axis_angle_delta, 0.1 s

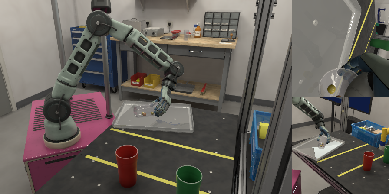R 521 361 57, -14 -75 -64, 97 2 -24, 57, tips 12 5 104, 18 74 105, 4 75 105, -11 74 102, -23 71 92. Camera 1380 -33 528, -85 34 -39, 37 93 0

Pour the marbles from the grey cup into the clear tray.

position: 0.0 0.2 -0.4; rotation: -1.00 0.05 0.01 2.2; gripper: 4.2; thumb: 0.0 2.7 -0.4; index: -0.1 -1.4 -0.1; middle: 0.0 -0.8 -0.1; ring: 0.0 -0.4 0.0; little: 0.0 0.1 0.0
